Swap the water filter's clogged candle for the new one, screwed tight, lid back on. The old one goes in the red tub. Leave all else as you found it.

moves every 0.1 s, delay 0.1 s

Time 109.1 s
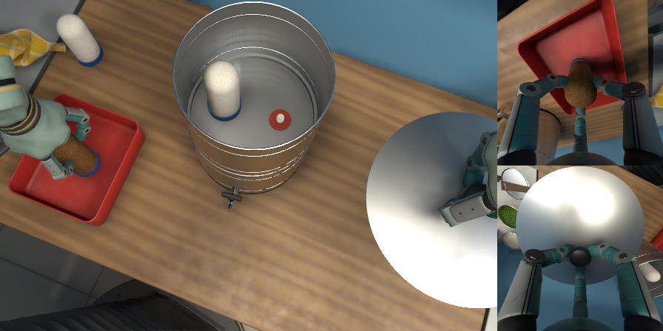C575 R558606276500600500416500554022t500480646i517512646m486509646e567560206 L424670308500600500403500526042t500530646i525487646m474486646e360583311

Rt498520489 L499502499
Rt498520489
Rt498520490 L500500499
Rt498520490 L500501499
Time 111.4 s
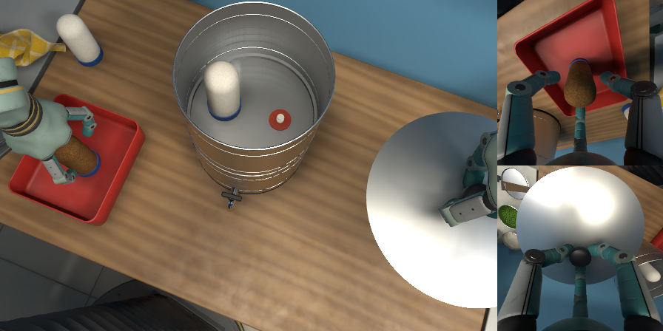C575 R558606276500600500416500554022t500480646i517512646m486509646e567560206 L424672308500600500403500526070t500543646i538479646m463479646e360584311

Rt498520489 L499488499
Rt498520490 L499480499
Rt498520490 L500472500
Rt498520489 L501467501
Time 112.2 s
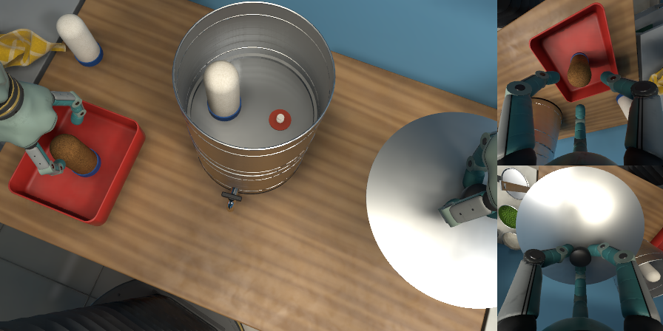C575 R558606276500600500416500554022t500480646i517512646m486509646e567560206 L424658309500600500403500526071t500543646i537478646m463479646e357578310

Rt498520489
Rt498520489
Rt498520489 L499499500
Rt498520489 L500497503
Rt498520490 L499495509
Rt498520490 L498492519
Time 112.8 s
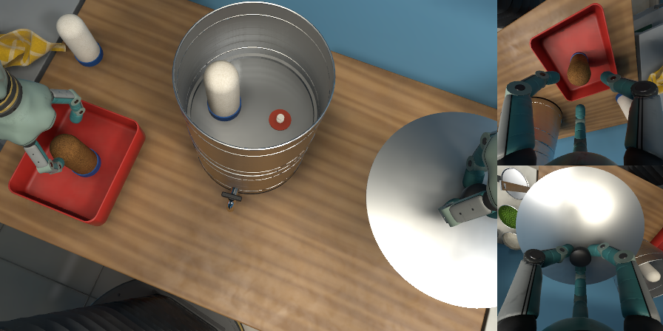C575 R558606276500600500416500554022t500480646i517512646m486509646e567560206 L424658309500600500403500526071t500543646i537478646m463479646e357577310

Rt498520489 L496490529
Rt498520489 L495490537
Rt498520489 L494492541e505493502
Rt498520490 L495496543
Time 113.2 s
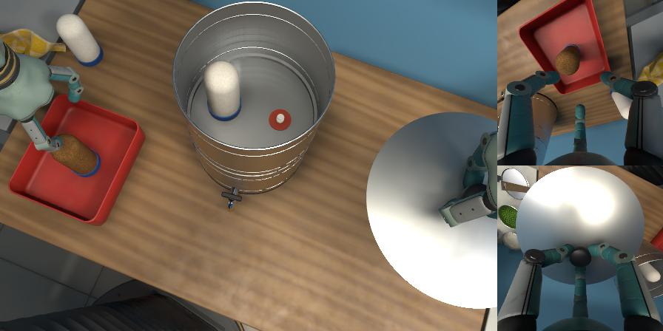C575 R558606276500600500416500554022t500480646i517512646m486509646e567560206 L423655319500600500403500526071t500543646i537478646m463479646e356576310

Rt498520490 L495498544
Rt498520489 L496500544
Rt498520489 L496500544
Rt498520489 L497500544
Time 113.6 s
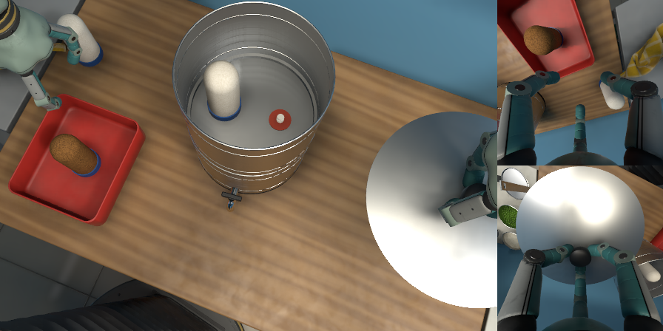C575 R558606276500600500416500554022t500480646i517512646m486509646e567559206 L422654335500600499403500526071t500543646i537478646m463479646e359574311

Rt498520489 L496500543
Rt498520490 L496501542
Rt498520490 L495503540
Rt498520489 L496508536
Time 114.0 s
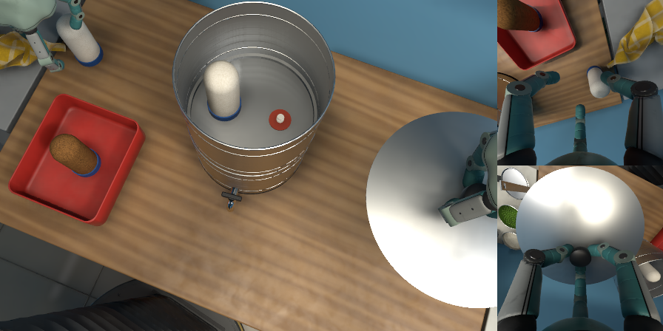C575 R558606276500600500416500554022t500480646i517512646m486509646e567559206 L421655351500600499403500526071t500543646i537478646m463479646e365575313

Rt498520489 L496512531
Rt498520489 L497512522
Rt498520490 L497508513
Rt498520490 L498503505
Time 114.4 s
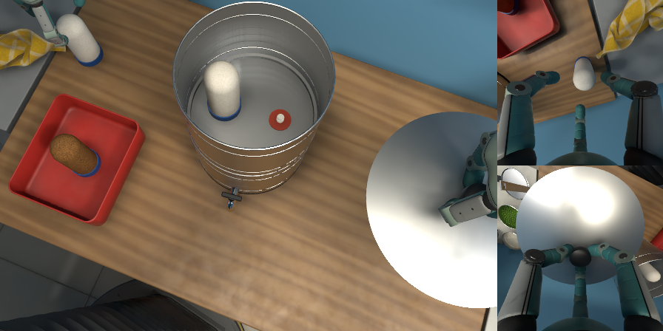C575 R558606276500600500416500554022t500480646i517512646m486509646e567559206 L420660364500600499403500526071t500543646i537478646m463479646e373579315

Rt498520489
Rt498520489
Rt498520489
Rt498520489
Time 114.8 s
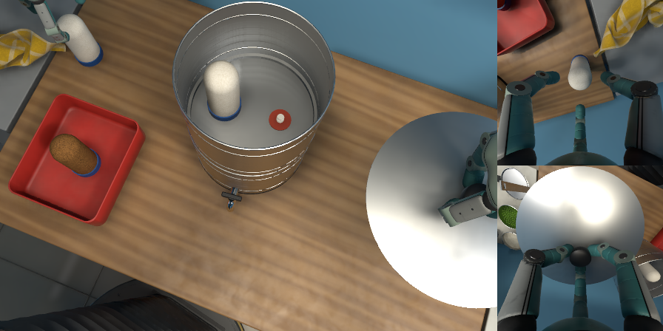C575 R558606276500600500416500554022t500480646i517512646m486509646e567559206 L419660365500600500403500526071t500543646i537478646m463479646e373579315

Rt498520490 L500499499
Rt498520490 L500502498
Rt498520489 L501507498
Rt498520489 L501512498
Rt498520489 L501515498t500496500i496502500m504502500
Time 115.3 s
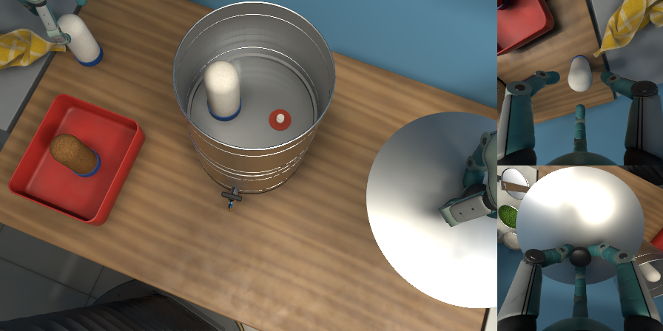C575 R558606276500600500416500554022t500480646i517512646m486509646e567559206 L420663365500600500403500526071t500543646i537478646m463479646e374581315

Rt498520489 L500517498i494503499m506503499
Rt498520490 L500517498t500499500i499500500m501500500
Rt498520490 L500515499t500496499i495503499m505503499
Rt498520489 L500511498t500488498i487508497m514508497
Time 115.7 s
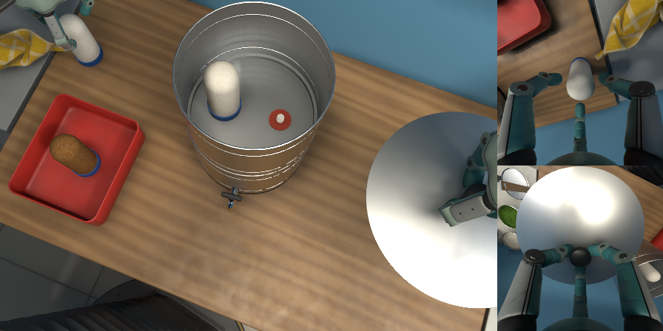C575 R558606276500600500416500554022t500480646i517512646m486509646e567559206 L420669365500600500403500526064t500541646i534480646m466481646e375584315

Rt498520489 L500507499t500499500i499501500m501500500
Rt498520489 L500504499t500502501i503498501m497498501
Rt498520489 Li508496502m492495502
Rt498520490
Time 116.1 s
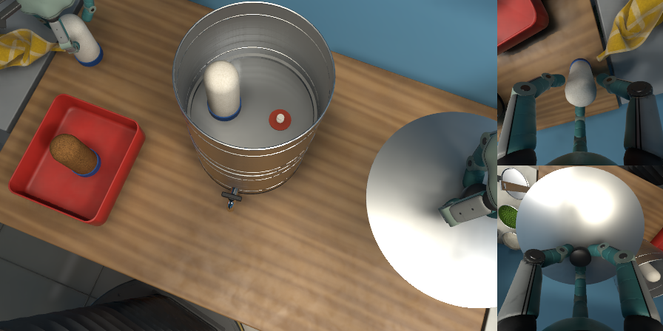C575 R558606276500600500416500554022t500480646i517512646m486509646e567559206 L420672365500600500403500526057t500538646i531482646m469482646e376586315

Rt498520490 L500498498m498499500
Rt498520489
Rt498520489
Rt498520489
Rt498520489
Rt498520490
Rt498520490 L500497498
Rt498520489
Rt498520489
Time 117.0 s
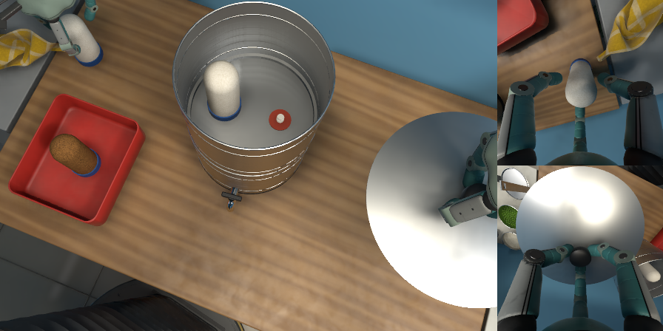C575 R558606276500600500416500554022t500480646i517512646m486509646e567559206 L420672365500600500403500526062t500539647i534481646m466480646e376586315

Rt498520489
Rt498520489
Rt498520490
Rt498520490 L499499499
Rt498520489 Lt500498500i499500500m501501500
Rt498520489 L499500499t500495500i496502500m504502500
Rt498520489
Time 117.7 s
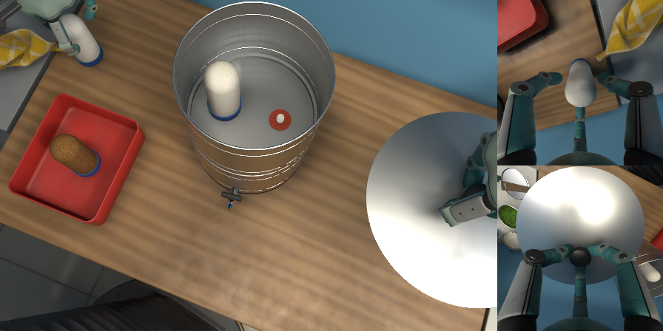C575 R558606276500600500416500554022t500480646i517512646m486509646e567559206 L420672365500600500403500526061t500538647i534481646m466481646e376586315

Rt498520489 Lt500495500i496502500m504502500
Rt498520490 Lt500495500i496502500m504502500
Rt498520490 Lt500495500i496502500m504502500
Rt498520489 Lt500495500i496502500m504502500
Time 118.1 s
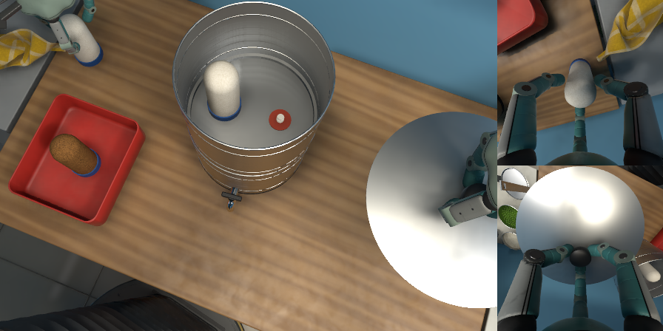C575 R558606276500600500416500554022t500480646i517512646m486509646e567559206 L420672365500600500403500526051t500532647i530483646m470483646e376587315

Rt498520489 Lt500501500i496502500m504502500
Rt498520489 Lt500501500i496502500m499500500
Rt498520489 Lt500496499i498501499m503502499
Rt498520490 Lt500486495i486508494m514509494
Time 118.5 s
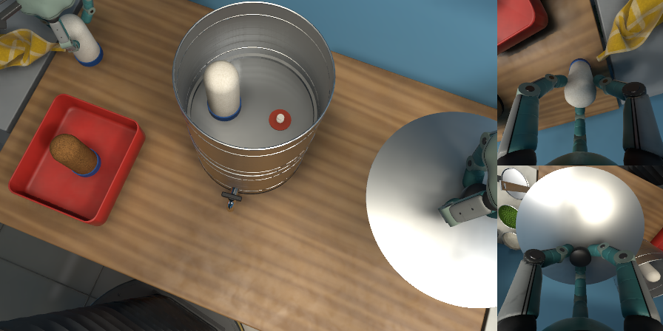C575 R558606276500600500416500554022t500480646i517512646m486509646e567559206 L420672365500600500403500526047t500532647i526485647m472484647e376586315

Rt498520490 Lt500477491i476514488m525515488
Rt498520489 Lt500475489i471517484m530517484
Rt498520489
Rt498520489
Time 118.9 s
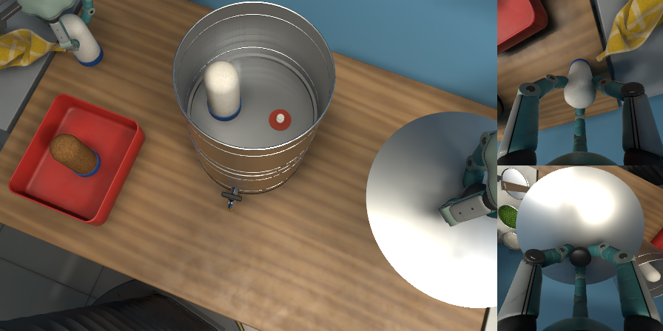C575 R558606276500600500416500554022t500480646i517512646m486509646e567559206 L420673365500600500403500526042t500528646i525486646m474484646e376587315

Rt498520489 L500497498
Rt498520490
Rt498520490
Rt498520489
Rt498520489
Rt498520489
Rt498520489
Rt498520490 L500496498
Rt498520490
Rt498520489
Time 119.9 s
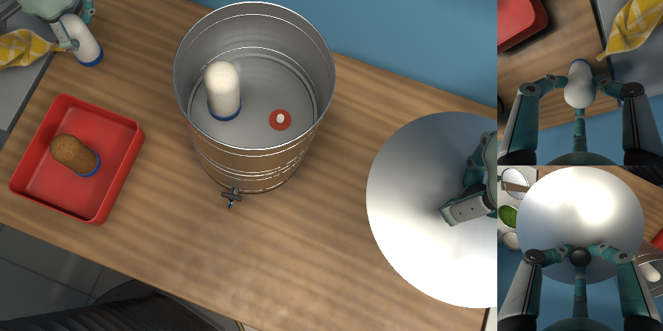C575 R558606276500600500416500554022t500480646i517512646m486509646e567559206 L420672365500600500403500526042t500528646i525486646m474484646e376586315

Rt498520489
Rt498520489
Rt498520489
Rt498520490 L499496499
Rt498520490 L499493499i472515485
Rt498520489 L499488498
Rt498520489 L500483497
